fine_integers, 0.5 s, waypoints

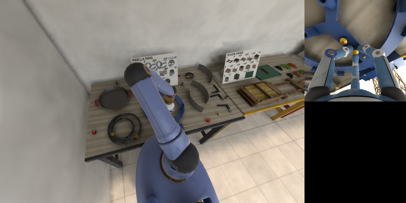R 418 -91 45, 0 0 -100, -96 -29 0, 15, tips 0 -15 147, 14 7 148, -13 9 146. Base. Camera 11 132 808, 57 -15 -81, -25 -97 0
41836,-9059,4517,-25194,18744,-78,1497,0,-1494,14668,1378,726,14754,-1345,854,14605,0,0,0

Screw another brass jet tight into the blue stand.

41698,-9007,4472,-25279,18658,2,2195,0,-1925,14571,1632,958,14658,-1543,1009,14600,1,-1,0
